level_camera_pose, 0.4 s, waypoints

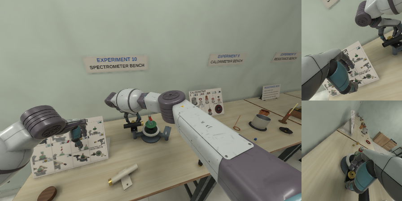R -150 554 645, 0 100 0, 99 0 11, 44, tips 21 27 153, 34 93 155, 9 91 154. L -370 439 368, 1 100 0, 40 0 -91, 52, tips 21 -22 153, 33 -94 154, 9 -95 154. Base. Head -9 29. Camera 1556, 0 48 88, 100 0 0
R462638411500600500599500511044t500500500i500500500m500500500 L408610342501600500540500409052t500500500i500500500m500500500 B500500500 E500500

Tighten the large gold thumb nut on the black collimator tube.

R462638411500600499599500510042i500497500m501499500 L408610342501600501540500408052t500501500m500499500
